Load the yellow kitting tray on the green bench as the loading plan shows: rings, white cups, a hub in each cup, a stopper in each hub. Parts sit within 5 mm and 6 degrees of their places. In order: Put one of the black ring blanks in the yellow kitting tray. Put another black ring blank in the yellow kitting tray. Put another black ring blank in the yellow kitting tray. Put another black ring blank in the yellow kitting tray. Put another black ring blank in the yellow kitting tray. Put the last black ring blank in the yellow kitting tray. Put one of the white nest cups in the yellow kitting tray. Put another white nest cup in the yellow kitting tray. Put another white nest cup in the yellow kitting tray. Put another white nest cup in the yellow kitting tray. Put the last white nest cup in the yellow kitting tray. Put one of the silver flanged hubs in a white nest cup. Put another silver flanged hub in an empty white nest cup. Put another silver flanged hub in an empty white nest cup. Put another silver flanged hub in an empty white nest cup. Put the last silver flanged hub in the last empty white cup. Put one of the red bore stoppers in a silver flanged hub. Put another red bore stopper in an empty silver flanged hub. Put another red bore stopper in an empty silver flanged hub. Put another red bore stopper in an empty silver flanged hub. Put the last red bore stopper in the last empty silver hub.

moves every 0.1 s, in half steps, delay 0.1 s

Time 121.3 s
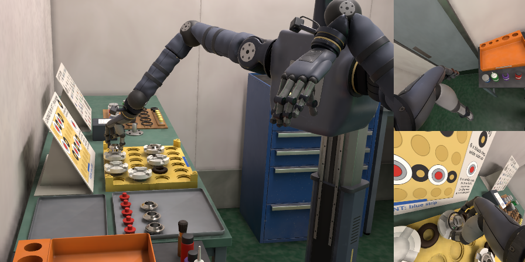C517 R428656717500600499421501562032t515515624i515579625m506545562r490542556l478541551e499548719 L553565501500600500576500565096t515512623i521394624m504394625r487393622l472396602e624571489

R500510500499498502500
R500522500495498502500
R500524500
R500520500
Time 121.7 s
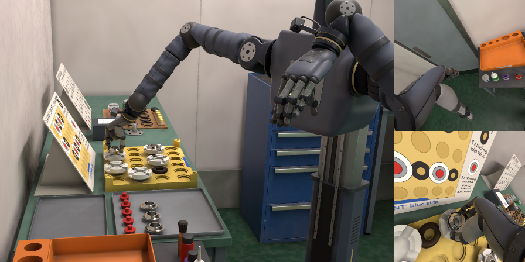C517 R428659717499600497421501561032t515515624i515579625m506545562r490542556l478541551e498549718 L553565501500600500576500565096t515512623i521394624m504394625r487393622l472396602e624571489

R502514501
R501510498t501507500i500494500r500501500
R501502498t500502500i500498500
Rt500499500i500501500r500499500
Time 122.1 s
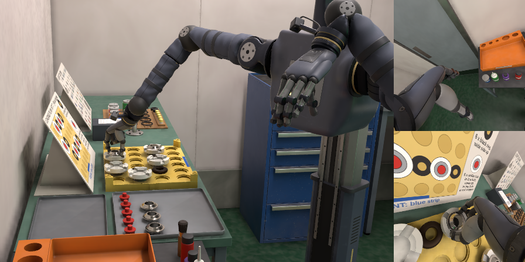C517 R428662716499600497421501561032t516515624i515579625m506545562r490543556l478541551e497552718 L553565501500600500576500565096t515512623i521394624m504394625r487393622l472396602e624571489

R500492500t500498500i500502500r500499500
R500488500t500496500i500503500
R500476500t500494500i500505500m500500502r500500501l500499501
R504466495m500499506r500498503l500499504
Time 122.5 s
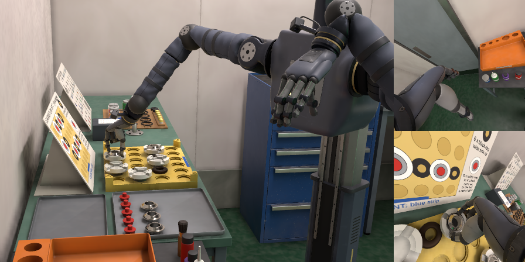C517 R428660716499600497421501561037t515512624i515582625m506545563r490542556l478541551e498551718 L553565501500600500576500565096t515512623i521394624m504394625r487393622l472396602e624571489

R515470467500496500500m500498507r500499506l500499503
R528482436500492500500t500498500i500502500m500499507l501499506
R536490416500492500500m500500505r500500503l501499504
R541496409500492500500m500501504r500500502l501499504
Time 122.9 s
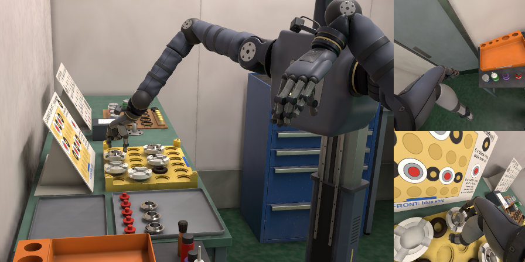C517 R432655707499600498419501558042t515508624i515586625m506543571r490540562l478540557e499546719 L553565501500600500576500565096t515512623i521394624m504394625r487393622l472396602e624571489

R542500407501492498500r500500502
R542502407501492498500r500500502
R542504407500490500500r500500502
R540504406500490500500
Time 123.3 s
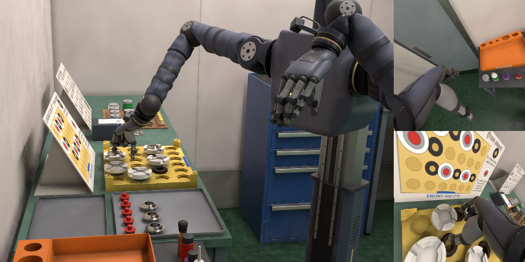C517 R441654687500600498415501553043t515507624i515586625m506544574r490540565l479539559e498548719 L553565501500600500576500565096t515512623i521394624m504394625r487393622l472396602e624571489

R541504404500492500500
R543506405500492500500
R542508407501492498500
R541508409503490499500
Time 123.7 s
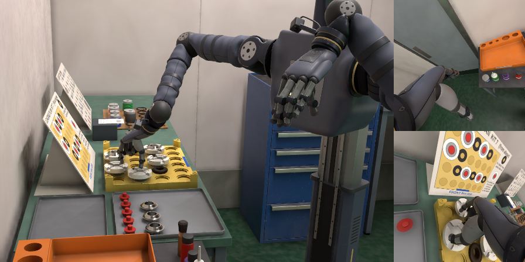C517 R450655666499600499412500547043t515507624i515586625m506544574r490540566l479539560e495558717 L553565501500600500576500565096t515512623i521394624m504394625r487393622l472396602e624571489

R542508407502490501500
R540510406500492500500
R540512406500492500500
R541514409500492500500e483576446
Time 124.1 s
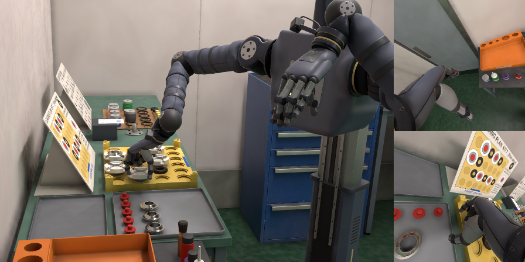C517 R459657645500600500409500541043t515507624i515586625m506544574r490540566l479539560e491575710 L553565501500600500576500565096t515512623i521394624m504394625r487393622l472396602e624571489

R540516413500492500500e485570440
R535518419500492500500
R529524439501494498500
R519526458500496500500
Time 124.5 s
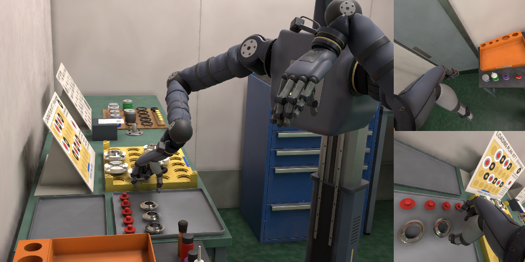C517 R467661627500600500407500536043t515507624i515586625m506544574r490540566l479539560e489591697 L553565501500600500576500565096t515512623i521394624m504394625r487393622l472396602e624571489

R508516480
R504504495500498500500
R502500501
hold
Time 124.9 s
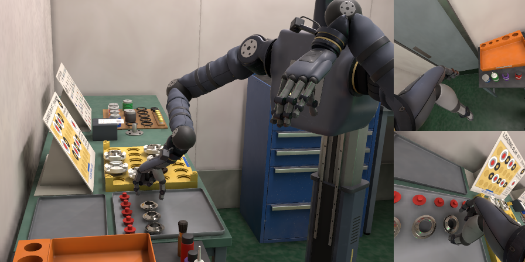C517 R469664623500600500406500534043t515507624i515586625m506544574r490540566l479539560e489596693 L553565501500600500576500565096t515512623i521394624m504394625r487393622l472396602e624571489

R500504500
R500520500
R499538502
R499540502
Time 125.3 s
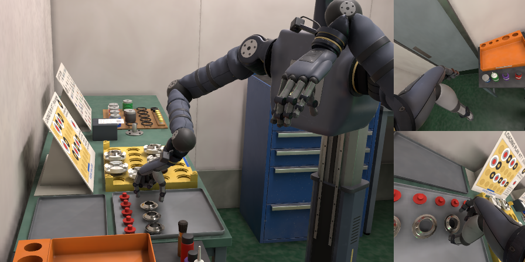C517 R469667623500600500406500534043t515507624i515586625m506544574r490540566l479539560e489597692 L553565501500600500576500565096t515512623i521394624m504394625r487393622l472396602e624571489

R502532501t500504500i500495500
R500518500t500512500i500488500
R500508500i500488500
Rt500501500i500499500
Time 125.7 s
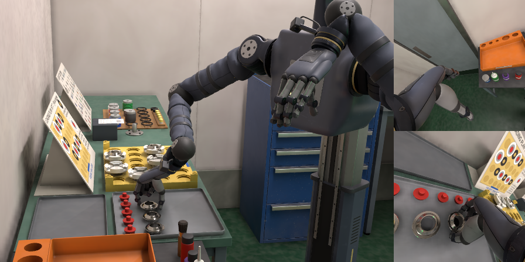C517 R469673623500600500406500534034t515513624i515579625m506544574r490540566l479539560e490600691 L553565501500600500576500565096t515512623i521394624m504394625r487393622l472396602e624571489

Rt500503500i501496500m500500499r500500499l500500499
Rt501506499i501493499m500500497r500500497l501500497
hold
Rt501509499i501490499m500500497r500500497l501501497
R500496500m500500497r500500497l501500497
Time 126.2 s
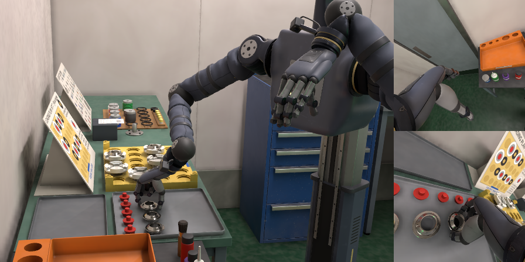C517 R469673623500600500406500534033t516514624i515579625m506544571r490540563l479539557e491600691 L553565501500600500576500565096t515512623i521394624m504394625r487393622l472396602e624571489

R500484500m500500497
R498470504500502500500m500500497r500500497l500500498
R500458522500506500500
R501452546500512500500i500491499m500500497r500501497l500501498e492456536
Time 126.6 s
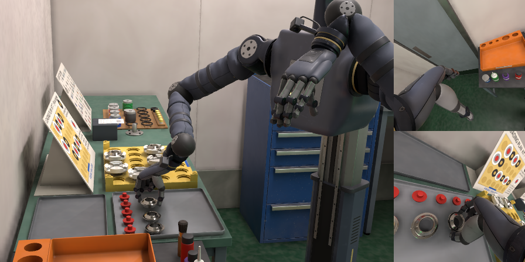C517 R469669624500600500406500535033t516513624i516578625m506544567r490540559l479539554e490599692 L553565501500600500576500565096t515512623i521394624m504394625r487393622l472396602e624571489

R499456571500518500500
R499466588500522500500m500500497
R500476595500524500500m500501498r500501499l500501499
R501480598500524500500
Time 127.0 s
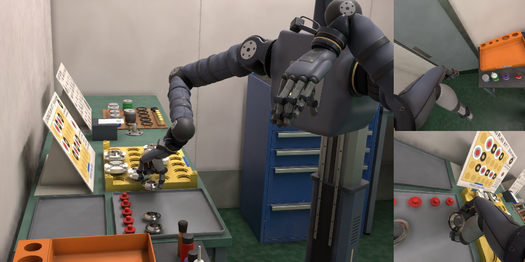C517 R469660640500600500412500548033t516513624i515578625m506544564r490541557l479540552e490587702 L553565501500600500576500565096t515512623i521394624m504394625r487393622l472396602e624571489

R499482597501524498500
R501486598501524498500t500509499m500500499r499501499l500501499
R501486598500524500500
R501488598500524500500
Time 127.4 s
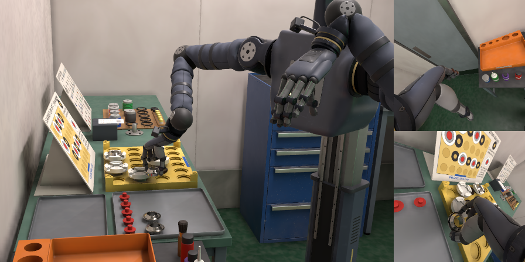C517 R469657662500600500422500563033t516514624i515578625m506545563r490542556l478542551e493570713 L553565501500600500576500565096t515512623i521394624m504394625r487393622l472396602e624571489

R499490599500524500500
R499490599501524498500
R501490600503524499500
R501492598502524501500
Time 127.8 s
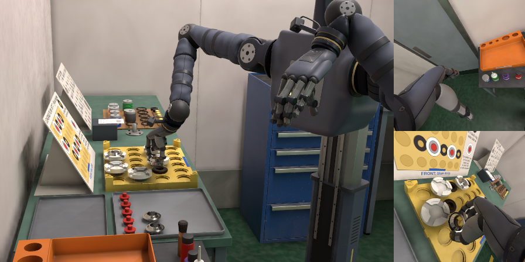C517 R469655683500600500435500576033t516514624i515578625m506545562r490542556l478542551e497551718 L553565501500600500576500565096t515512623i521394624m504394625r487393622l472396602e624571489

R501496593500524500500
R500498586500522500500
R499504571500518500500
R500508552501512498500
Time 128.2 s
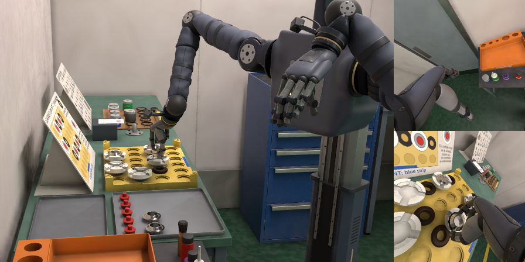C517 R469654703500600500449500586033t516514624i515578625m506545562r490542556l478542551e500539718 L553565501500600500576500565096t515512623i521394624m504394625r487393622l472396602e624571489

R500506526503506499500
R500500506502502501500
hold
hold
R500512500
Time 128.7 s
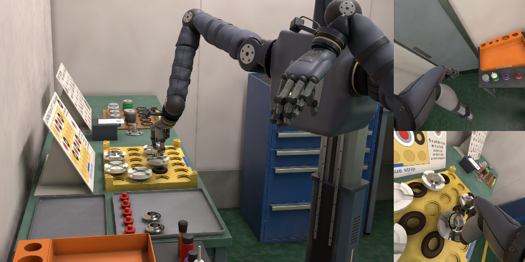C517 R469656708500600500453500588033t516514624i515578625m506545562r490542556l478542551e501537718 L553565501500600500576500565096t515512623i521394624m504394625r487393622l472396602e624571489

R500526500500498500500
R500528500
R500522500
R502514501
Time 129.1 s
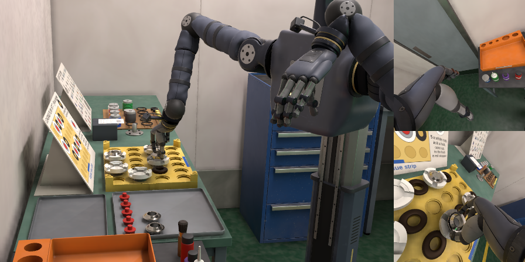C517 R469660708500600500452500588033t516514624i515578625m506545562r490542556l478542551e499541718 L553565501500600500576500565096t515512623i521394624m504394625r487393622l472396602e624571489

R502510501t499507500i501493500r500501500
Rt500502500i501498500
R500498500t500499500i500501500r500499500
R500492500t501498500i500502500r500499500
